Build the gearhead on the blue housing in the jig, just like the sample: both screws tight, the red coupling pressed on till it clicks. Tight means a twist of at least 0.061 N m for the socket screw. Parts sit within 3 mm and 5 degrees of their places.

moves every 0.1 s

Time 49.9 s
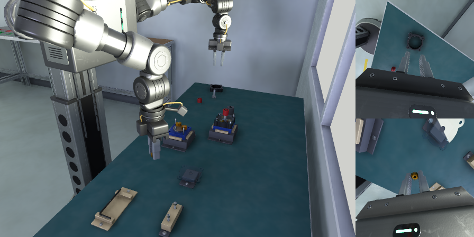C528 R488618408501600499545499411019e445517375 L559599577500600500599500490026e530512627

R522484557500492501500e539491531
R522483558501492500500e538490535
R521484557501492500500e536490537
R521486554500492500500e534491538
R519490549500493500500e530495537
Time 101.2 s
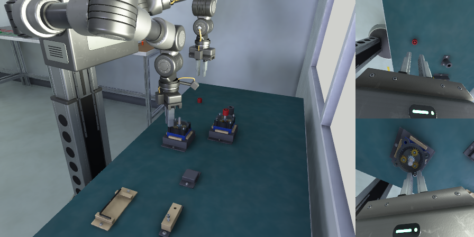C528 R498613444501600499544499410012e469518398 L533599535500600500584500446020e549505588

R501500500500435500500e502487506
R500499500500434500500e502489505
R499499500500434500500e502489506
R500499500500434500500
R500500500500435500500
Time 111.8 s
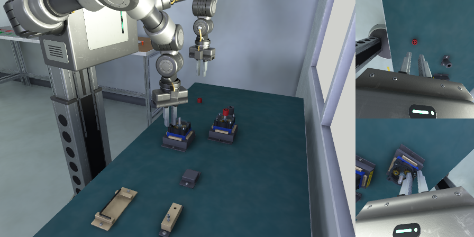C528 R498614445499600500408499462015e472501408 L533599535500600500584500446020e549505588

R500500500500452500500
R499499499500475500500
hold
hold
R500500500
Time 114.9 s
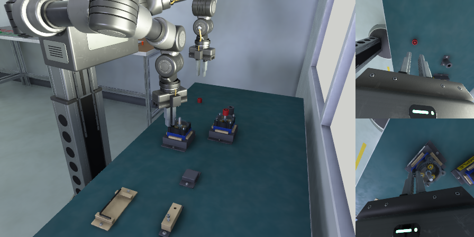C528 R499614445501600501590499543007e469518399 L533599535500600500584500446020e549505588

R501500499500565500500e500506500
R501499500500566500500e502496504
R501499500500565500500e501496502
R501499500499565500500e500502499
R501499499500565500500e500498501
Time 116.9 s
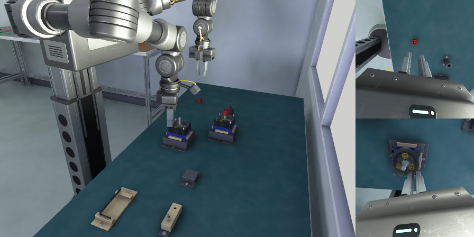C528 R498614444500600499491499400015e469520398 L533599535500600500584500446020e549505588

hold
R499500499500487500500
R499500499500464500500
R500500500500444500500
R500500501500435500500e502489504
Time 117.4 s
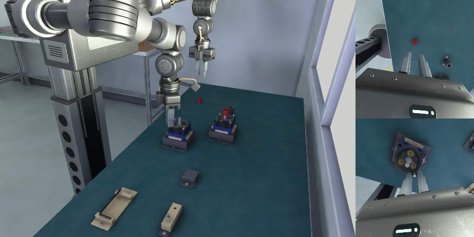C528 R498613444500600499530499405015e469519398 L533599535500600500584500446020e549505588

R500500500500434500500e502487505
R500500500500434500500e501487504
R499500500500435500500e501489504
R500500500500435500500e501489504
R500499500500434500500e501489504
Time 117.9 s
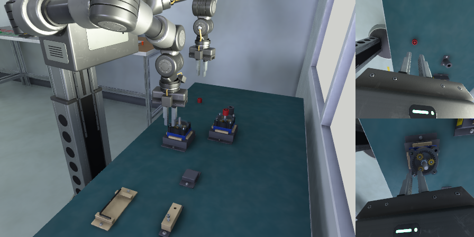C528 R499614444501600500599499484015e470513400 L533599535500600500584500446020e549505588

R500500500500434500500e501489505
R499500500500434500500e501488505
R500500500500434500500e501488506
R500499500500434500500e501489506
R500500500500434500500e501489506
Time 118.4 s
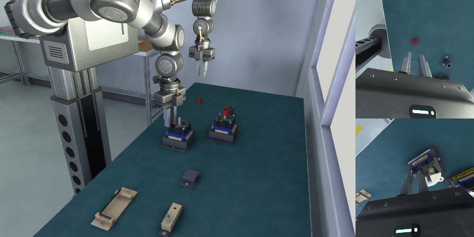C528 R499614445500600500559499581015e470508403 L533599535500600500584500446020e549505588

R500499500500434500500e502488506
R500500500500435500500e502489507
R500499500500434500500e502488507
R499501500500434500500e501493505
R500499500500435500500e499498500
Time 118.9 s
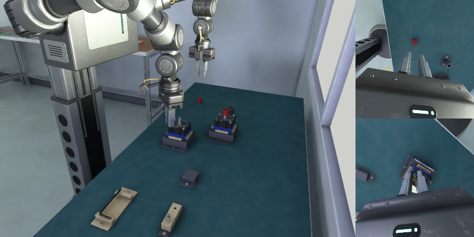C528 R498613445500600500455499589015e472503407 L533599535500600500584500446020e549505588

R500500500500434500500e500499501
R500499500500434500500e499502498
R500500500500434500500
R499501500500434501500
R500499500500434500500e500499500
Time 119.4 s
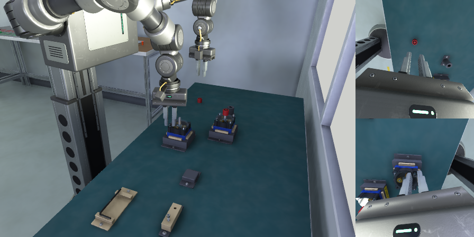C528 R498614445499600500401499512015e471503407 L533599535500600500584500446020e549505588

R500500500500434500500e500501499
R500500500500434500500e501498502
R500500499500447500500e502493507
R500500500500471500500e501495504
hold
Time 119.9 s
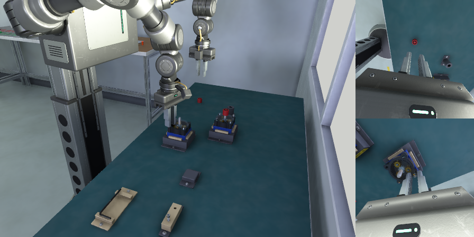C528 R498614444500600499438499421015e472501408 L533599535500600500584500446020e549505588

hold
hold
hold
hold
hold
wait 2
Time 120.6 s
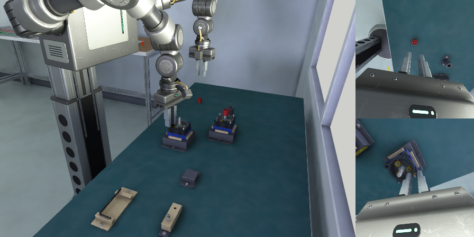C528 R498614445500600499439499421015e472501408 L533599535500600500584500446020e549505588

R499500500500504500485
R499500500500511500500
R499500500500530500500
R500500500500549500500
R500500500500562500500
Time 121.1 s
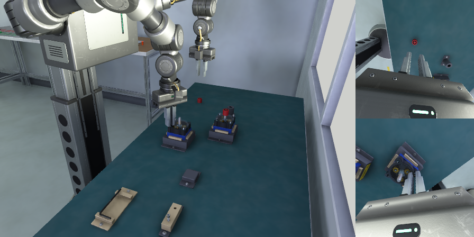C528 R498614445499600499410499457007e471503407 L533599535500600500584500446020e549505588

R500500500500565500500
R500500500500565500500e498510493
R500500500500566500500e498509493
R500500500500565500500e498510493
R500500500500565500500e498511492
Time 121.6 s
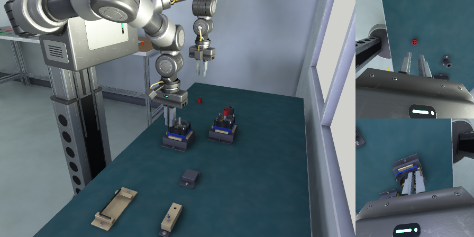C528 R498614445499600500414499551007e471508403 L533599535500600500584500446020e549505588

R500500500500565499500e498511493
R501500500500565499500e498511494
R501500500500565500500e498511494
R501500500500565500500e498511495
R501500500500565500500e498511495
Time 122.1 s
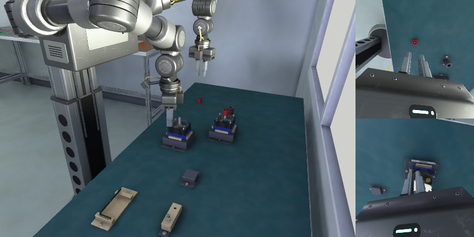C528 R498614445500600501505499600007e470514400 L533599535500600500584500446020e549505588

R501500500500565499500e498510495
R501500499500565500500
R501500499500565500500
R501500499500565500500
R501500499499565500500e501502501
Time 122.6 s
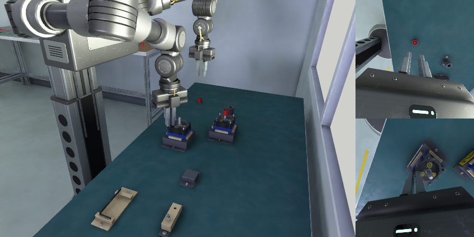C528 R499614445501600501595499532007e469520398 L533599535500600500584500446020e549505588

R501500499499566500500e502496503
R501500499499565500500e501498501
R500500499500565500500e500500501
R500500499500565500500e500497501
R500500499500565500500e500499501
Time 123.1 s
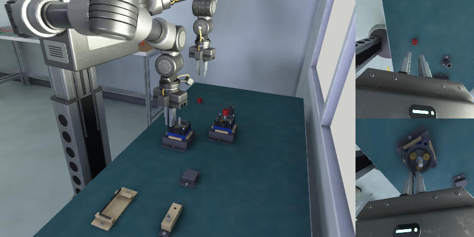C528 R498614444501600500572499431007e469519398 L533599535500600500584500446020e549505588

R500500499500565500500e500505500
R500500499500565500500e499509498
R500500499500561500500e500505500
R500500500500541500500e500501500
hold
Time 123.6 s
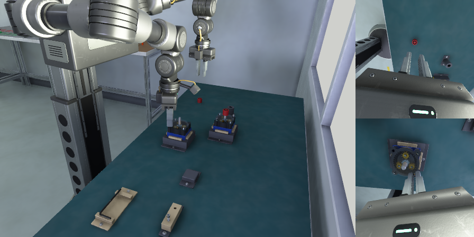C528 R498614444500600499491499400007e469521398 L533599535500600500584500446020e549505588

R500500500500504500500
hold
hold
R500500500500500500514
R500500500500500500508
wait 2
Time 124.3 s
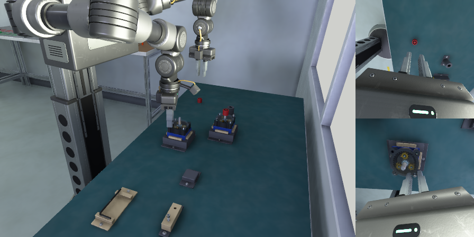C528 R498614444500600499490499401015e469521398 L533599535500600500584500446020e549505588

hold
hold
R500500500500486500500
R500500500500463500500
R500499500500444500500e501489503
R499499500500435500500e501487504
